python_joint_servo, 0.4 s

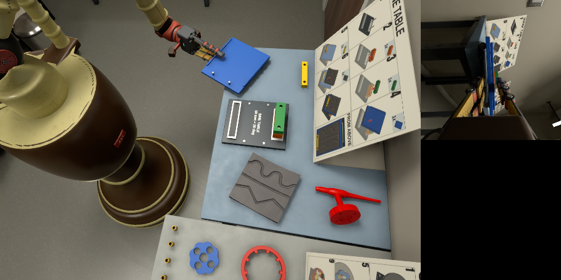R joints -76 47 60 60 -86 91 78, 418 396 22, 95 -31 0, 0 0 100, 27. Torso joints 260. Camera 719 -203 793, -26 34 -91, 93 35 -13
arm.servo_j([-1.320, 0.813, 1.054, 1.055, -1.503, 1.586, 1.356])
arm.gripper.move(0.027)
torso.move(0.260)

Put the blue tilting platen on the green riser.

arm.servo_j([-1.319, 0.815, 1.054, 1.054, -1.505, 1.584, 1.355])
arm.gripper.move(0.000)
